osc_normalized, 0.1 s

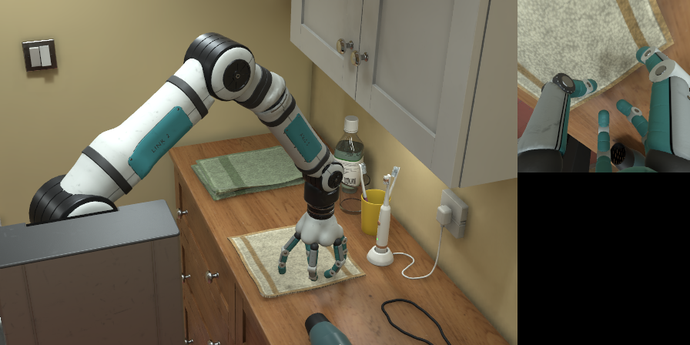R 251 -534 915, 0 0 -100, -100 -1 0, 41, tips 0 -29 147, 74 -24 149, 16 23 147, -17 23 147, -74 -24 149. Camera -1036 70 1982, 82 -29 -50, -33 -94 1

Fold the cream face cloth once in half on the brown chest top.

[0.000, 0.004, -0.006, 0.000, 0.000, 0.000, 0.48, 0.000, 0.000, 0.000, 0.026, -0.009, -0.012, 0.000, 0.000, 0.000, 0.000, 0.000, 0.000, -0.026, -0.009, -0.012]
